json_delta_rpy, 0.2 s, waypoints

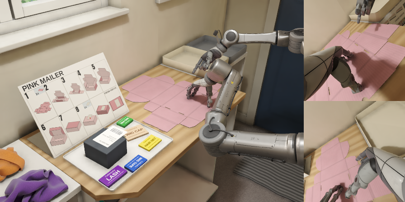R 770 -252 898, 5 87 -50, 72 -38 -58, 74, tips 9 -10 133, 16 112 134, 6 47 80, -11 43 71. L 669 -87 818, -6 2 -100, -95 31 7, 104, tips 10 -1 134, 26 -124 130, 6 -132 131, -12 -118 130. Base. Camera 169 1100 1591, 48 -71 -52, -83 -56 0

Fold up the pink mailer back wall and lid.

{"right": {"position": {"x": 0.0, "y": 0.1, "z": 0.2}, "thumb": {"thumb_x": 0.2, "thumb_y": 0.0, "thumb_z": 0.0}, "index": {"index_x": -0.1, "index_y": -0.2, "index_z": -0.2}, "middle": {"middle_x": 0.0, "middle_y": 0.0, "middle_z": 0.1}, "ring": {"ring_x": 0.0, "ring_y": 0.1, "ring_z": -0.3}}, "left": {"position": {"x": -0.4, "y": -0.6, "z": -2.3}, "rotation": {"roll": 0.1, "pitch": 0.4, "yaw": 0.0}, "thumb": {"thumb_x": -0.1, "thumb_y": 0.2, "thumb_z": 0.0}, "index": {"index_x": 0.3, "index_y": -4.0, "index_z": -2.4}, "middle": {"middle_x": -1.0, "middle_y": 2.0, "middle_z": 1.7}, "ring": {"ring_x": -0.1, "ring_y": 0.3, "ring_z": -0.1}}, "base": {"forward": -0.2, "left": 0.0, "turn_left": 0.0}}
